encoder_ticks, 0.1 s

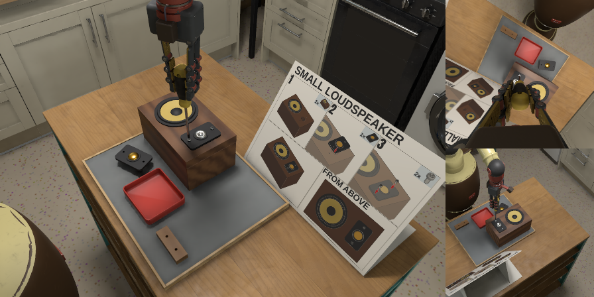R joints 15 3 22 89 0 66 147, 554 -137 306, 0 0 -100, -31 95 0, 30. Torso joints 255. Camera 120 -608 803, 52 43 -74, 64 -77 0
2216,2079,2298,3064,2047,2796,3723,30,255

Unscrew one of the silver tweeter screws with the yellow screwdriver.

2216,2080,2303,3068,2047,2786,3723,21,255
